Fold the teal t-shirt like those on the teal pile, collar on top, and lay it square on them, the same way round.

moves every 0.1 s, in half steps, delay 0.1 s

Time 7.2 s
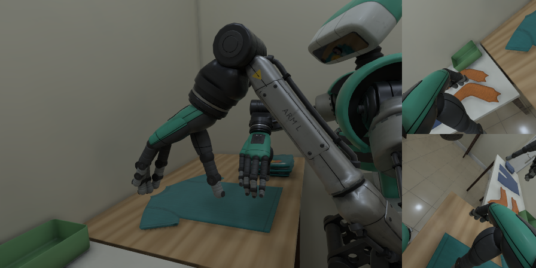C508 R540556406500600500460500408096t515488623i521606624m504606625r487607622l472604602e579524505 L494531344500600500591500460096t515512623i521394624m504394625r487393622l472396602e562546306

R500506500t500506502i500497501 L487508527500516500500t500494502i500503501l500501501e499480486
R500508500t500502501m500497500r500498500l500498501 L485510531500518500500t500498501m500504500r500503500l500503502
R500508500l500499501 L483510535500520503500l500501501
R501510502t500501500i500498500m500497500r500498500 L483510537500522503500t500499500i500503500r500503500
R501510502t500504501i500498501m500499500r500498500l500499501 L481510539501524502500t500497501i500502501l500501500
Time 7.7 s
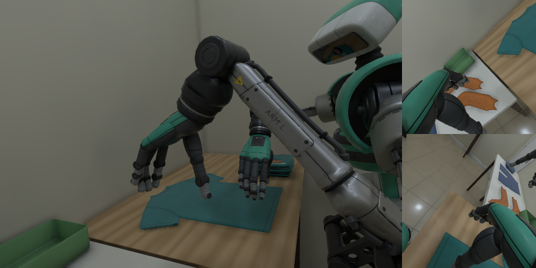C508 R540558406500600500460500408096t515492624i521602625m504603625r488604622l472602603e579526505 L490534352500600499583500445096t515508624i521398625m504398625r488397622l472399604e560541304

R500510500t500510502i500495501m500498500r500496500l500497502 L481512541501526502500t500490502i500505501m500502500r500504500l500503501
R500512500t500501500i500499500m500499500l500498501 L479514545501526502500t500497500i500501500m500501500l500502501
R500512500t500507501i500496501m500497500r500496500l500497502 L477516546500528500500t500491502i500505501m500503501r500504500l500501501
R500512500t500497499i500501499r500498500l500499500 L476518549500530500500t500504499i500499499m500502500r500502500
R500512500t500502500i500499500r500496500l500497502 L476518549501530502500t500500499i500502499m500505500r500504500l500502501
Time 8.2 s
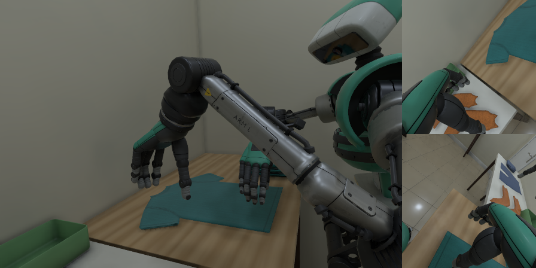C508 R540561406500600500460500408085t515499626i521598626m504600625r488599622l472599605e580527505 L484538364500600499567499426084t515500626i521403626m504400626r488402622l472403606e554535304

R503512500t500514501i500492501m500495500l500498501 L476520549502530503500t500503498i500501499
R503514500t500501499i500498499m500495500r500496500l500498501 L476520552502532503500t500500499i500504500m500505500r500505500
R500514500t500499499i500498499m500495500 L476522555500532503500t500497500i500505500m500505500l500503501
R498514501500502500500t500495498i500501499m500495500r500496500l500497501 L476524555500532503500t500495500i500505500m500505500r500505500l500504502
R500514500t500501500i500499500m500498500l500498501 L477528554501534502500i500504500m500505500
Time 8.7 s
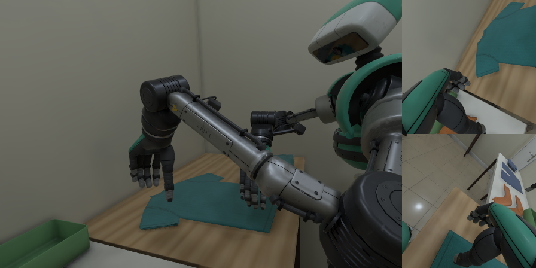C508 R540565406500600500460500408078t515501625i521594625m504594625r488594622l472595607e581529505 L477544378498600499542500409079t515501625i521408625m504407625r488408621l472407608e544534312

R500514500t500513501i500493501m500496500r500496500l500497501 L479530552501534502500t500496500i500505500m500505500r500505500l500504501
R500514500t500502500i500498500m500498500r500498500 L479532552500534503500t500496500i500505500m500505500
R501514502t500502499i500497499m500495500r500496500l500496501 L479532550500532503500t500496500i500505500m500505500r500504500l500502500
R501514502t500498499i500498499 L481534549501530502500t500496500
R500514500t500502500i500496500m500495500r500496500l500497501 L482536547501526502500t500496500i500503500m500504500r500503500l499499499
